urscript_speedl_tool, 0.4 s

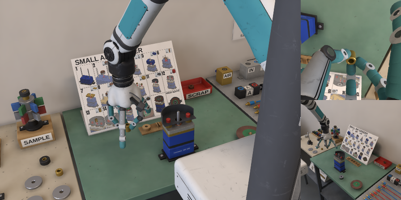R -102 596 820, -1 100 0, -92 -1 38, 13, tips 0 -14 146, 94 -31 143, 9 12 146, -8 12 147, -93 -30 144. Base. Camera 775, -3 53 85, 100 5 0

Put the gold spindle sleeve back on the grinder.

speedl(in_tool([-0.156, -0.150, -0.092, 0.00, 0.00, 1.14]), a=5)
rq_move(255)
set_thumb([0.000, 0.000, 0.000])
set_index([-0.010, 0.003, 0.003])
set_middle([0.000, 0.000, 0.000])
set_ring([0.002, -0.002, -0.002])
set_little([0.005, 0.002, 0.001])
set_base([0.000, 0.000, 0.000])
